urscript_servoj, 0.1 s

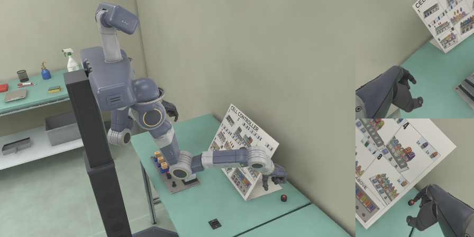R joints 1 24 36 81 14 -76 -49, 523 -345 103, -1 1 -100, 98 18 -1, 26, tips 15 19 124, 15 75 126, 6 43 74, -10 40 66, -21 39 60. L joints 27 -13 15 122 29 -82 -43, 331 321 145, 0 0 -100, -100 8 0, 24, tips 15 -19 124, 15 -73 125, 7 -43 74, -10 -40 66, -21 -39 59. Torso joints 681. Base. Camera -126 -1103 986, 29 82 -49, 92 -38 -9
servoj([0.0192, 0.4105, 0.6331, 1.4165, 0.2369, -1.3204, -0.8468]) # right
rq_move(187) # right
set_thumb([0.015, 0.019, 0.124]) # right
set_index([0.015, 0.075, 0.126]) # right
set_middle([0.006, 0.043, 0.074]) # right
set_ring([-0.010, 0.040, 0.066]) # right
set_little([-0.021, 0.039, 0.060]) # right
servoj([0.4768, -0.2234, 0.2614, 2.1273, 0.5109, -1.4361, -0.7456]) # left
rq_move(191) # left
set_thumb([0.015, -0.019, 0.124]) # left
set_index([0.015, -0.073, 0.125]) # left
set_middle([0.007, -0.043, 0.074]) # left
set_ring([-0.010, -0.040, 0.066]) # left
set_little([-0.021, -0.039, 0.059]) # left
set_torso([0.681])
set_base([0.000, 0.000, 0.0000])

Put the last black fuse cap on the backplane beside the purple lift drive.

servoj([0.0689, 0.5217, 0.6102, 1.2001, 0.2077, -1.2038, -0.9071]) # right
set_thumb([0.015, 0.019, 0.125]) # right
servoj([0.4773, -0.2243, 0.2620, 2.1282, 0.5117, -1.4366, -0.7464]) # left
set_thumb([0.015, -0.019, 0.125]) # left
set_index([0.015, -0.074, 0.126]) # left
set_middle([0.007, -0.044, 0.073]) # left
